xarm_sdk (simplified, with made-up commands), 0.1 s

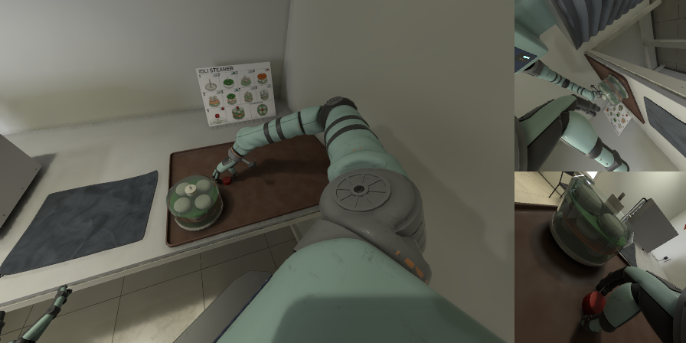R 464 -280 1011, 0 0 -100, 50 87 0, 46, tips 13 10 104, 18 69 105, 3 69 105. L 369 224 1141, 90 -38 -21, 39 92 0, 81, tips 13 10 103, 18 -89 104, 3 -90 105. Base. Head -44 47. Camera 53 -55 1549, 49 -47 -73, -69 -72 1
right.set_servo_cartesian([464.0, -279.8, 1011.3, -180.0, 0.0, 150.3])
right.set_gripper_position(484)
right.move_thumb(12.8, 10.2, 104.4)
right.move_index(17.7, 68.5, 105.4)
right.move_middle(3.3, 68.9, 105.4)
left.set_servo_cartesian([368.7, 223.6, 1140.8, -179.5, 77.8, 157.4])
left.set_gripper_position(850)
left.move_thumb(12.7, 10.4, 103.3)
left.move_index(17.8, -89.1, 104.2)
left.move_middle(3.4, -89.6, 105.2)
base.move(0.0, 0.0, 0.0)
head.move(-43.7, 46.7)

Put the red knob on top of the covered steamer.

right.set_servo_cartesian([463.7, -279.8, 1011.8, -180.0, 0.0, 150.3])
right.set_gripper_position(294)
right.move_thumb(12.8, 20.8, 104.4)
right.move_index(17.7, 58.3, 105.4)
right.move_middle(3.3, 58.2, 105.4)
left.set_servo_cartesian([368.9, 223.4, 1140.6, -179.4, 77.8, 157.5])
left.move_thumb(12.7, 10.3, 103.3)
left.move_index(17.8, -89.0, 104.3)
left.move_middle(3.4, -89.5, 105.3)
